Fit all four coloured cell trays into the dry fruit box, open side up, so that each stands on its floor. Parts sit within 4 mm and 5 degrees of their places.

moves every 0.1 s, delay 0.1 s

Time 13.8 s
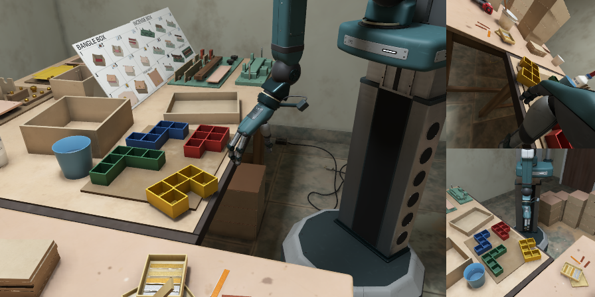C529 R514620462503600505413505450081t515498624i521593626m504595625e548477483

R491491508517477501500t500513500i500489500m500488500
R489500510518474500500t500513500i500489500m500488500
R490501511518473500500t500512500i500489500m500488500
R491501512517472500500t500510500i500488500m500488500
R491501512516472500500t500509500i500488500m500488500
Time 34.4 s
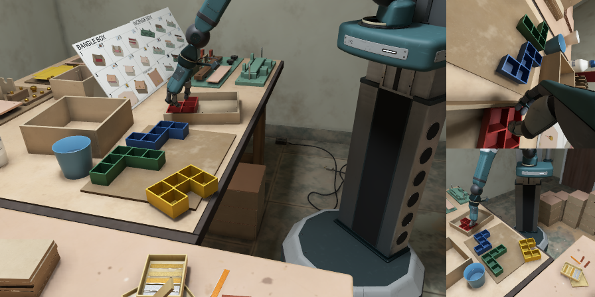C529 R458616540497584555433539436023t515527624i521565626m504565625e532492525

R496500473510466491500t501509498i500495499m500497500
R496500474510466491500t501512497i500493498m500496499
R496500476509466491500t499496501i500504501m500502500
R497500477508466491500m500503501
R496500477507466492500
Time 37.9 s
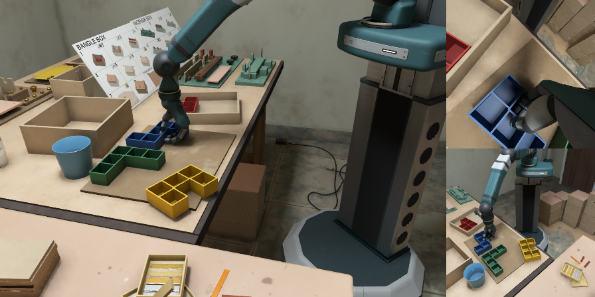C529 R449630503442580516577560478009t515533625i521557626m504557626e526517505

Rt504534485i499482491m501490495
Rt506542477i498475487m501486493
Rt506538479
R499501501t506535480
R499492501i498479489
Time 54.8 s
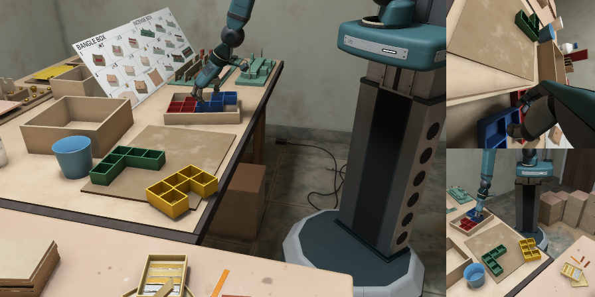C529 R479616544498585552423532445029t515524624i521569626m504568626e538481528

R482500438512459488500t500503500i500496500m500497500
R483501440512459489500t500503500
R483502441511458489500t500503499i500495499m500497499
R483501441511459490500t500501500i500499500m500499500
R483501441510459491500
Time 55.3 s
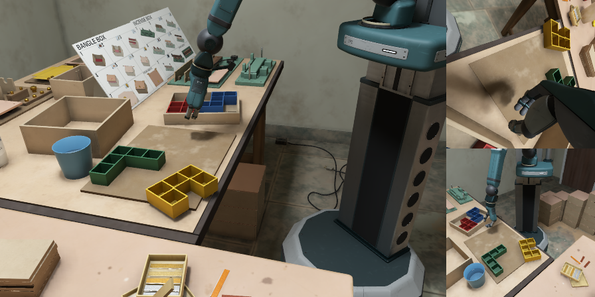C529 R470616515472576559483556419019t515529624i521563625m504564625e535485513

R482500443509459491500m500501500
R481499445509459491500
R481499445508460491500
R481499446507461491500
R482500451505465492500
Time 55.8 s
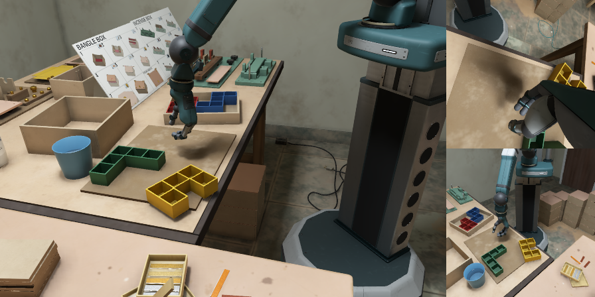C529 R459616484446575538551565443021t515528624i521564626m504565625e533496496

R485501458504469493500
R488500467503476494500
R490499477502484496500
R494500489501492498500
R498500497500497500500
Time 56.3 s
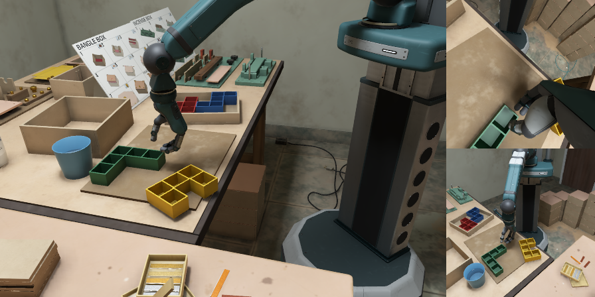C529 R452616464443580517577560477021t515528624i521564626m504565625e531513486

hold
hold
R500509500
R501518500
R501523501
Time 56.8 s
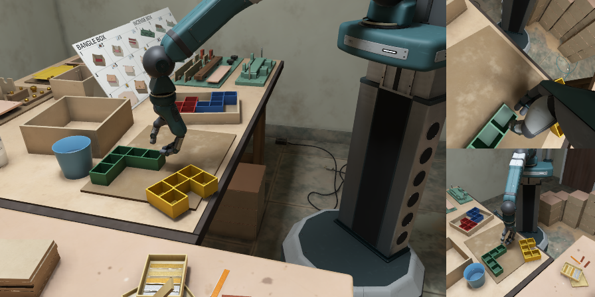C529 R452620464442580516577560478021t515528624i521564626m504565625e531517485

R501524501
R501523501
R500518500
R500510500
hold
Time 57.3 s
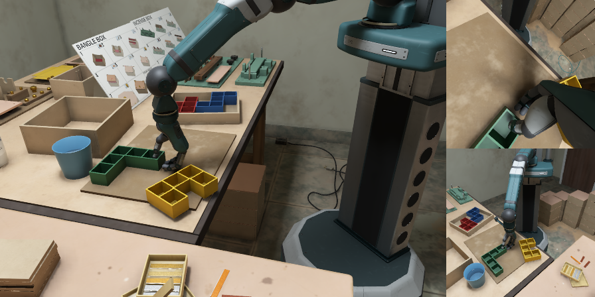C529 R452630464442580517577560478021t515528624i521564626m504565625e530525485

R500500500
hold
Rt500505500i500494500m500495500
hold
Rt500505500i500494500m500495500
Rt500502500i500493500m500495500
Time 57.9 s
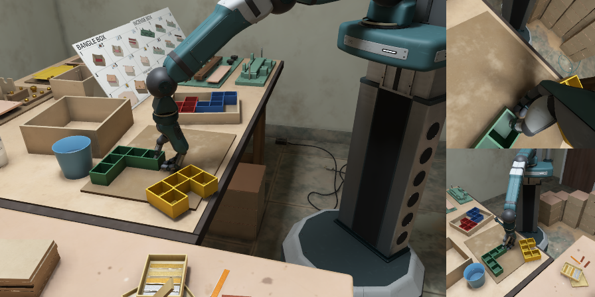C529 R452630464442580516577560478013t515532624i521559626m504561625e530526485

Rt500499500i500494500m500495500
Ri500493499m500495500
Ri500499499m500495500
Rm500495500
Rt501511498i499493498m500498499
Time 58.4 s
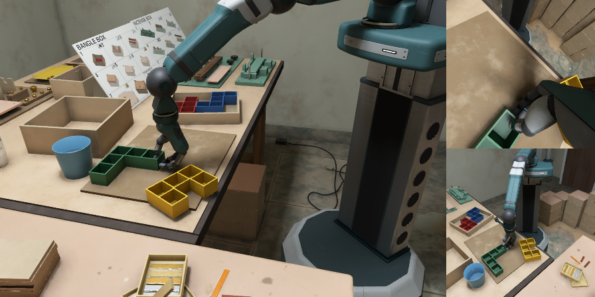C529 R452630464442580516577560478009t515530625i522554626m504554626e530526485

Rt503526491i498483493m501494496
Rt505539481i497474487m501489492
R500498500t505539479i497473485m501488493
R500489500t505534481i498473485m501488493
R500477500500501500500t505533482m501487493
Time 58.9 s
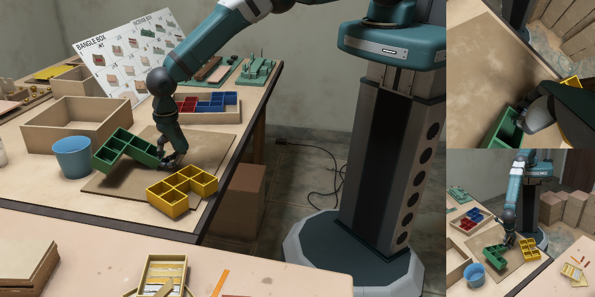C529 R452628464442580517577560478000t515539623i521550625m505552624e530524485

R501467501500507500500
R503466502500514500500
R505478503500523500500
R506492504500531500500
R505499506500535500500
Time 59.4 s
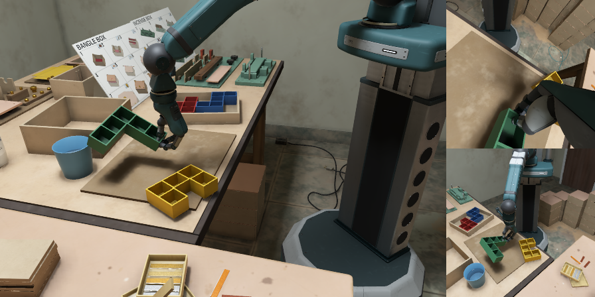C529 R454616466451580535565560454000t514538623i521549625m507552624e531513486

R504500507500535501500
R504499507500535501500
R504499507500535500500t507534482
R504501507500536500500
R505501508500536500500
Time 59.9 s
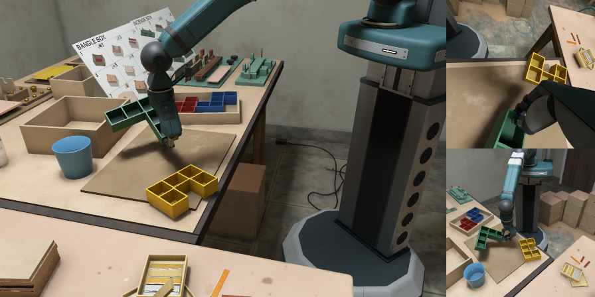C529 R457616471479580557527560425000t514538623i521549625m507552624e530514487

R505500508500536501500
R502500508499537501500
R495500509498537504500t508534482
R486499509497536507500
R480499509495535510500
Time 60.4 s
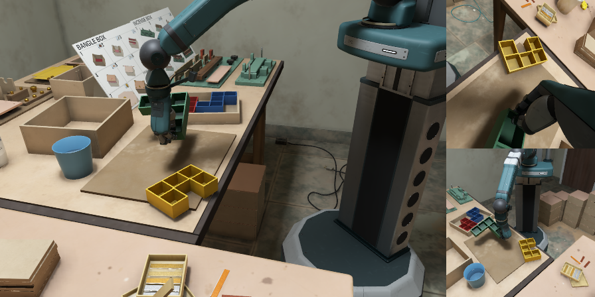C529 R458616475517581556470558424000t514538623i521549625m507552624e529514491

R476499509493535512500
R474499510492535512500
R475499511491533512500
R479507511491529511500
R483515509492523509500
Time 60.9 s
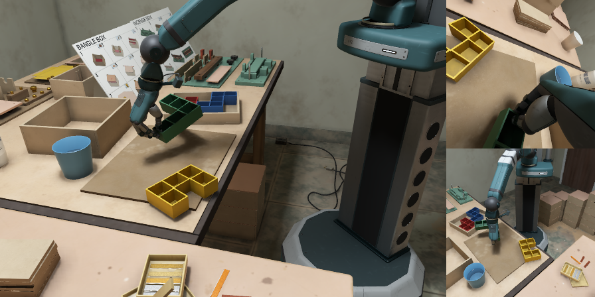C529 R446616479527592527419537454000t515538623i521549625m507552624e528512497

R490521505495512505500
R496521502
R500513501t509534481i497474485m498487493
R501504501500500500500
hold
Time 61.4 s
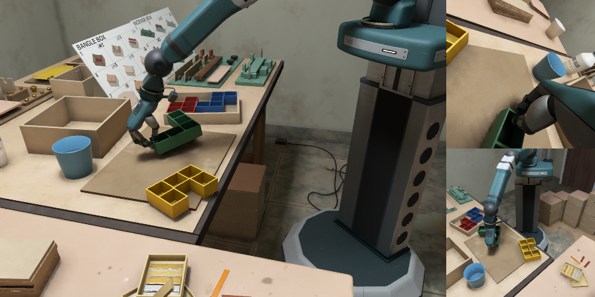C529 R442625480525595517410529466000t516538623i521549625m509551624e527519499

R500500500i497475485m497485491
hold
R500500501500501500500
R500501502498504503500m500491495
R500503502497507506500t507536480i497474484m501496498
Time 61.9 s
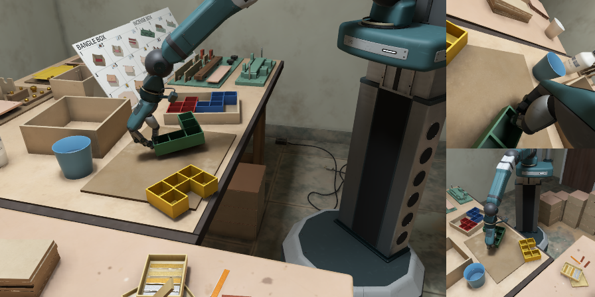C529 R442625480524596516410528468000t517537623i521549625m504548622e527519499

R500505503495509507500
R499507503494510508500
R499510502496507506500t506535481m501494497
R499511501498504503500
R499508501
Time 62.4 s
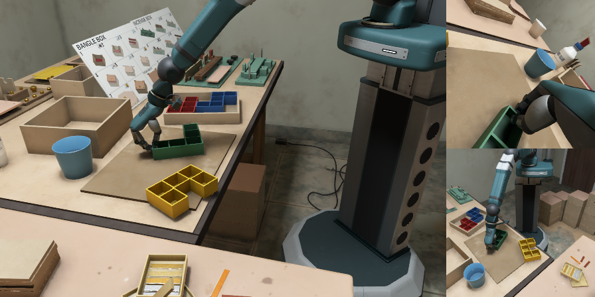C529 R441629481514599505403514479000t517537623i521549625m505549623e527515500

Rm500493496
R501506500500500500500
hold
hold
Rt503527488i497480489m500496498
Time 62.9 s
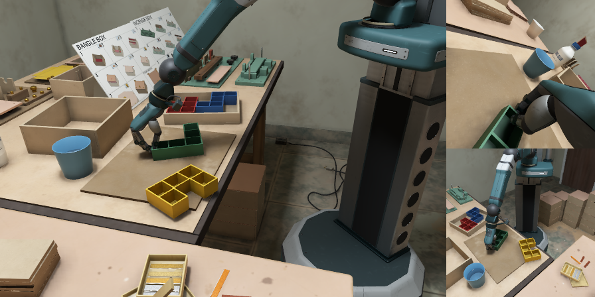C529 R441629481512599504403513480000t517537623i521549625m505549623e527516500

Rt501510497i499493497m500498499
Rt500499500i500501500m500501500
Rt500497500i500504500m500503500
Rt500496499i500506500m500506500
Rt499487500i501519500m500517501
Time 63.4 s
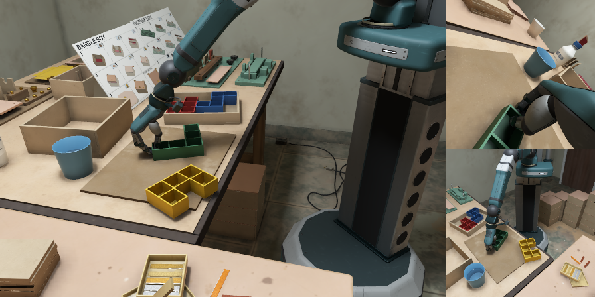C529 R441631481513599504403513480002t517534624i521551625m505551623e527516500

Ri500518500m500516502
Rt499494500i500512500
Rt499500500
Rm499501501
R500498500i500500501m499501501
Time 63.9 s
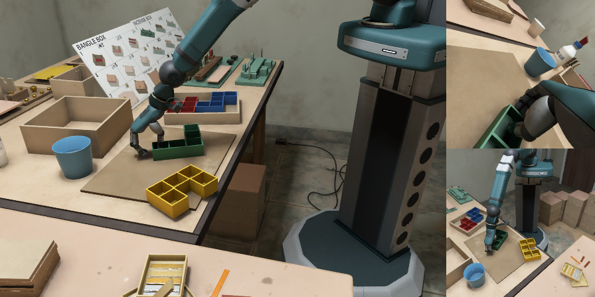C529 R441631481513599504403513480027t516525624i521568625m505567625e527516500

R500489500t500501501
R501479500
R510473502501497502500
R520473504502495504500
R532484507504492505500
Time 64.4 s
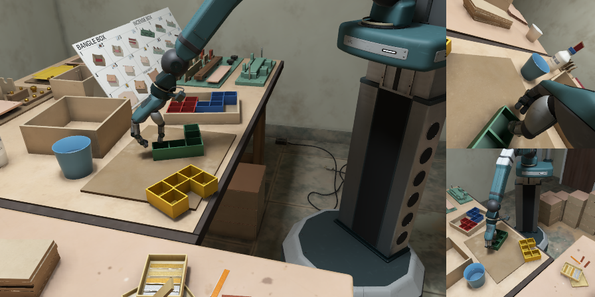C529 R444622482510599506403511478027t515526625i521568626m504568625e528508500

R539495509505490506500
R534500508505492506500
R525500506503494504500
R513500503502497502500
hold
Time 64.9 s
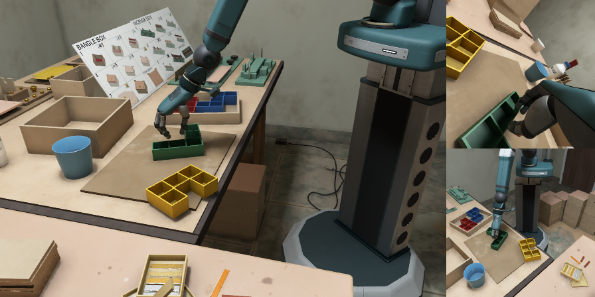C529 R460619486498599513406503465027t515526625i521568626m504568625e533492501

hold
hold
R501494493500498500500t500495500i500505500m500505500
R502489485501496500500t500483500i500517500m500517500
R504492472502492501500t500480500i500520500m500520500
